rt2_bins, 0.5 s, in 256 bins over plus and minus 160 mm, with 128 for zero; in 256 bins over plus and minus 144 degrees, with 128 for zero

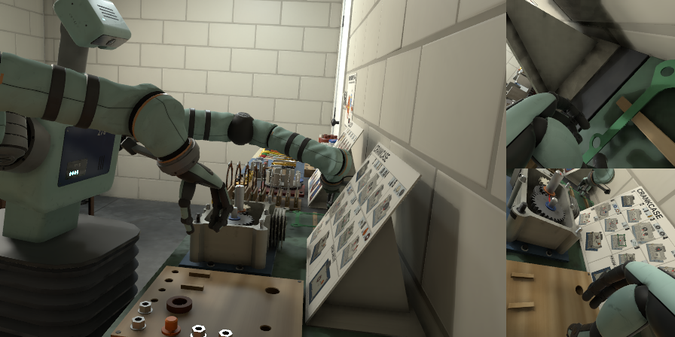R 482 -217 1014, 0 0 -100, 59 80 0, 30, tips 13 18 104, 17 60 105, 3 61 105. L 629 439 875, 0 0 -100, 15 -99 0, 21, tips 13 -16 91, 14 -63 92, 5 -36 62. Camera 741 -872 1241, -26 95 -18, 96 28 6

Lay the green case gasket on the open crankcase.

0 128 128 128 128 128 128 162 128 128 128 128 128 128 128 128 128 128 128 124 128 128 128 189 128 128 128 128 128 128 128 128 128
